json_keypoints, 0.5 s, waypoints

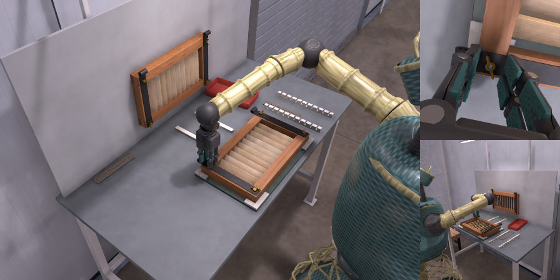R 646 248 76, 0 0 -100, -99 -11 0, 34. Base. Camera -108 895 1127, 55 -48 -69, -66 -75 0
{"arm": {"points": [645.8, 247.9, 195.7, 673.0, 250.7, 75.8, 619.3, 244.9, 75.7]}, "base": [0.0, 0.0, 0.000]}

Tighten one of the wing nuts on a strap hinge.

{"arm": {"points": [646.2, 247.1, 204.2, 681.7, 265.1, 84.1, 609.5, 230.3, 84.3]}, "base": [0.0, 0.0, -0.001]}
